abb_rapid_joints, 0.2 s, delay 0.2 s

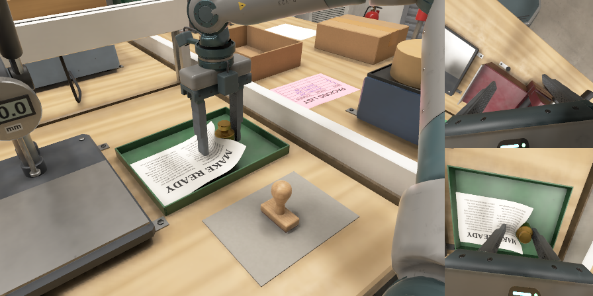R joints 26 122 -38 104 -63 77 37, 328 -680 30, 0 1 -100, -69 -72 0, 71. L joints 124 -19 -122 14 139 -111 33, 678 -79 245, 0 0 -100, 0 100 0, 128. Torso joints 519. Camera 213 -121 409, 16 -81 -57, -98 -17 -3
T_ROB_R: MoveAbsJ [26.3,122.1,-37.8,104.2,-63.4,76.7,37.4], vmax, fine, tool0;
T_ROB_R: g_MoveTo 70.6;
T_ROB_L: MoveAbsJ [123.8,-19.1,-122.1,14.0,139.3,-111.4,33.3], vmax, fine, tool0;
T_ROB_L: g_MoveTo 128.0;
Set_torso [519.1];

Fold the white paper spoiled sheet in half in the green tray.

T_ROB_R: MoveAbsJ [26.1,122.2,-37.6,104.4,-63.7,76.6,37.7], vmax, fine, tool0;
T_ROB_R: g_MoveTo 62.6;
T_ROB_L: MoveAbsJ [123.7,-19.1,-122.2,13.9,139.3,-111.5,33.3], vmax, fine, tool0;
